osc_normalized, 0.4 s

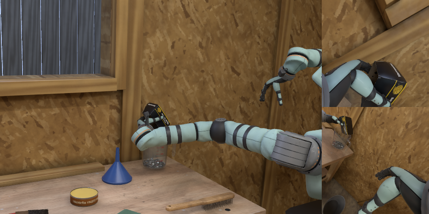R 405 10 306, 0 0 -100, 100 0 0, 81, tips 13 -10 103, 18 89 104, 3 89 105. L 687 381 212, 33 -91 27, -94 -28 19, 66, tips 10 5 104, 17 -72 105, 3 -74 105. Camera -699 1206 568, 83 -52 -19, -52 -85 4

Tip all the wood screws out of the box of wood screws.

[0.000, 0.000, 0.000, 0.000, 0.000, 0.000, -1.00, 0.000, 0.000, 0.000, 0.000, 0.000, 0.000, 0.000, 0.000, 0.000, -0.002, -0.024, 0.006, 0.100, 0.013, 0.000, -0.25, 0.000, 0.000, 0.000, 0.000, 0.000, 0.000, 0.000, 0.000, 0.000]
